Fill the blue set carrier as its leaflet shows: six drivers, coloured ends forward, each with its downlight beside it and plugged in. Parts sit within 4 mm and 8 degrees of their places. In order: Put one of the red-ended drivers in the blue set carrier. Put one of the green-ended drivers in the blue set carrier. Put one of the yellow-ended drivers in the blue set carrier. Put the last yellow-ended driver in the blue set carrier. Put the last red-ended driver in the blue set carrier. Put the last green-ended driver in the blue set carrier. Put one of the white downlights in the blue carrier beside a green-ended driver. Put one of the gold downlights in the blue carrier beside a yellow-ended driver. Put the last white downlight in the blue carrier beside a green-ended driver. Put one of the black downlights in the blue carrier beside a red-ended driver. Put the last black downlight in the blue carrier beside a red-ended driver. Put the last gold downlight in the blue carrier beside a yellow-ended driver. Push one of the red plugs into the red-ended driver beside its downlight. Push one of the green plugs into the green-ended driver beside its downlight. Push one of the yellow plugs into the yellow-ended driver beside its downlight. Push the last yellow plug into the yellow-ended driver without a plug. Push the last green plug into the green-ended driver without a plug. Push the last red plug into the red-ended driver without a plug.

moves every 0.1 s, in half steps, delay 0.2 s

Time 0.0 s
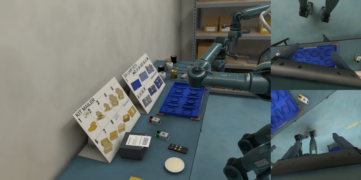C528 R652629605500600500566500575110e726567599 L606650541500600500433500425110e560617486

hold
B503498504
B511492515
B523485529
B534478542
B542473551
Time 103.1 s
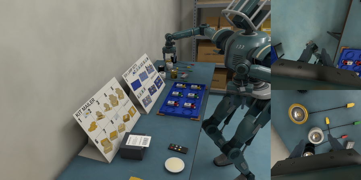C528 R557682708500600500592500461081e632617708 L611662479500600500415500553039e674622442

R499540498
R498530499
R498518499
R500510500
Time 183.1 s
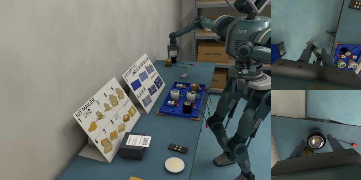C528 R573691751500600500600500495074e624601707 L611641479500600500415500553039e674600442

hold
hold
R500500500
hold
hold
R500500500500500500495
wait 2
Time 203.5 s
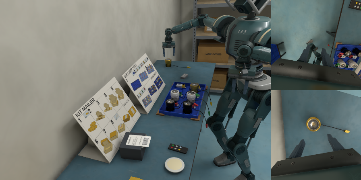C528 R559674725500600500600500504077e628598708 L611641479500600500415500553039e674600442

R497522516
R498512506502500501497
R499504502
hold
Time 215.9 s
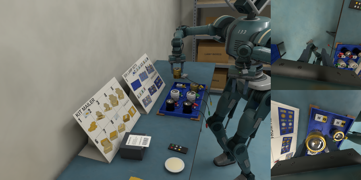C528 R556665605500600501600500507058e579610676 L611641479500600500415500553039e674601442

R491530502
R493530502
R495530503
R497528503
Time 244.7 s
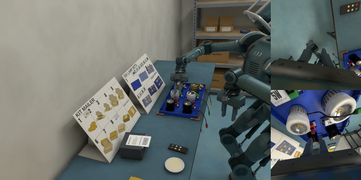C528 R550677558478583448586491450021e617631638 L591660456500600500440500580039e637621399

R522490502503528476500
R520496502505528476500
R520502502505528476500
R520502502502528478500
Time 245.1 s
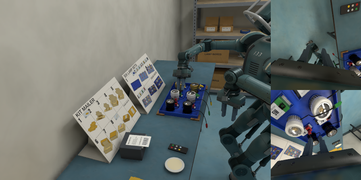C528 R555673559483587454571479433021e616628638 L591660456500600500440500580039e637621399

R520500502502528478500
R520500502504528478500
R523502500505528476500
R522502502503528476500
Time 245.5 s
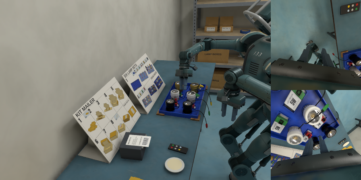C528 R559673559488591459551470419021e615626638 L591660456499600500440500580039e637621399

R520500502502528478500
R520500502504528478500
R521500500504526478500
R523498500503526476500
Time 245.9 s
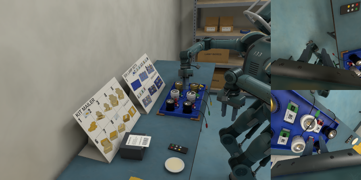C528 R563674559495593463531466411021e615625637 L591660456499600500440500580039e637621399

R522498502503528476500e497488497
R520498502505528476500
R521498500504528478500
R523500500502528478500
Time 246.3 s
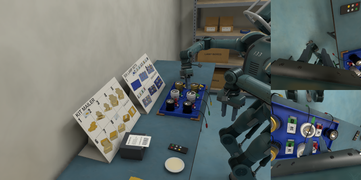C528 R568673560505594466503466406021e614623636 L591660456499600500440500580039e637620399

R522500502502528478500
R522500502503528476500
R521502498505528476500
R521506498504528478500
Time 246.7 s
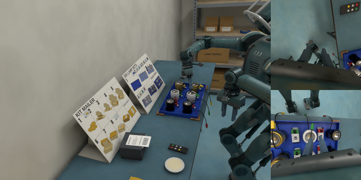C528 R573673560513593466479469407021e614623636 L591660456499600500440500580039e637620399

R523516494504526478500
R523524494502526480500
R519522493503520484500
R512516495501512490500
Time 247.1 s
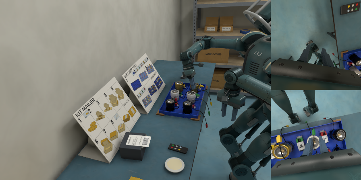C528 R577675559521591465456477413021e614624636 L591660456499600500440500580039e637620399

R505508497500506494500
R502504501
hold
hold
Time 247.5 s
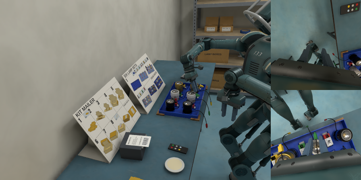C528 R579678558525590464447481417021e614626636 L591660456499600500440500580039e637620399

hold
R501504498
R501508496
R504514495
R506518493
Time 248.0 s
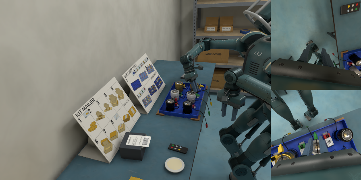C528 R580679558525590464447481417021e614626636 L591660456499600500440500580039e637620399

R506522493
R506522493
R504516495502500501500
R503510497
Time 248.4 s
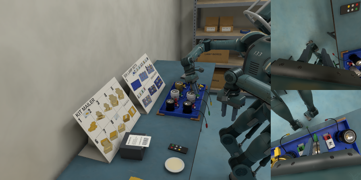C528 R581684557525590464447481417021e614628636 L591660456499600500440500580039e637620399

hold
R500502500
hold
hold
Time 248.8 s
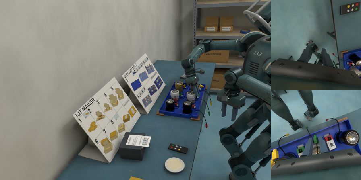C528 R581685556524590465447482417021e614628635 L591660456499600500440500580039e637620399

hold
R500500500500500500479
hold
hold
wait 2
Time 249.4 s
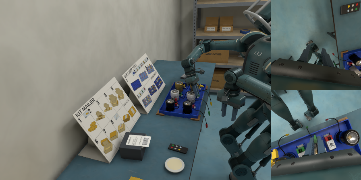C528 R581685556524590465447482417009e614628635 L591660456499600500440500580039e637620399

hold
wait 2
R500496500
R498490499
R498484501501500502500
